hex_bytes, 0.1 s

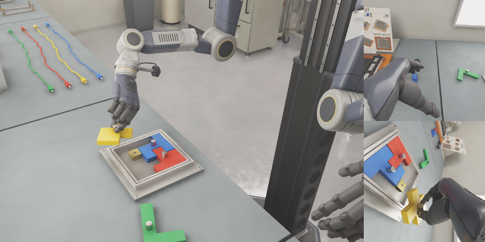R -174 542 777, -48 83 -28, 48 -2 -87, 4, tips 15 33 124, 16 58 125, 7 45 63, -10 42 56, -22 41 51. L 245 398 389, -45 81 39, 60 -5 80, 96, tips 15 12 123, 21 -106 124, 4 -106 125, -13 -107 122, -28 -104 102. Base. Camera 644, 1 56 83, 100 -1 0

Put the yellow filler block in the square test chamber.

8278A27E778680473FFFF800800800800800800800800800800800800800800800800800800800800800000800800800800800800800800800800800800800800800800800800
